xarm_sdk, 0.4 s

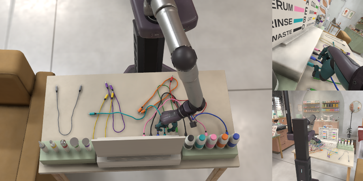R 518 -69 863, 26 -24 -93, -20 -96 20, 13, tips 17 27 107, 17 67 108, 6 43 74, -10 41 65, -22 40 58. Base. Camera 1097 -319 2581, -44 8 -90, 22 98 -1
arm.set_servo_cartesian([518.0, -68.8, 862.6, 168.1, -17.4, -8.1])
arm.set_gripper_position(111)
arm.move_thumb(17.2, 27.5, 106.7)
arm.move_index(17.3, 66.8, 108.0)
arm.move_middle(6.1, 43.3, 74.0)
arm.move_ring(-10.2, 40.6, 65.2)
arm.move_little(-21.8, 39.5, 58.5)
base.move(0.0, 0.0, 0.0)

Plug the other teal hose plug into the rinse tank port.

arm.set_servo_cartesian([456.5, -145.2, 896.4, 172.3, -18.5, -31.5])
arm.move_thumb(17.2, 27.2, 106.6)
arm.move_index(17.7, 67.2, 107.8)
arm.move_middle(6.2, 43.3, 73.6)
arm.move_ring(-10.3, 40.6, 65.1)
arm.move_little(-20.9, 39.6, 59.3)
